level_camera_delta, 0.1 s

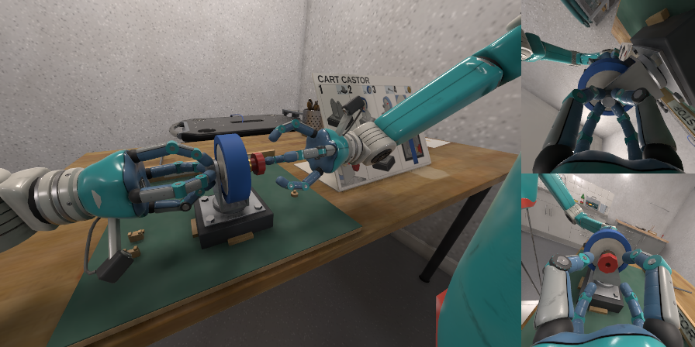R 31 103 269, -92 0 -40, -36 41 84, 56, tips 0 -35 123, 35 0 123, 0 35 123, -35 0 123. L -78 105 220, 92 -1 40, 3 100 -5, 17, tips 0 15 123, 14 0 123, 0 -15 123, -16 0 123. Base. Head -41 26. Camera 227, 0 43 90, 100 0 0

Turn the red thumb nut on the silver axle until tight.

R522479493500500500501t500500500i500500500m500500500r500500500 L500500500500500500501t500502500i502500500m500498500r498500500 B500500500
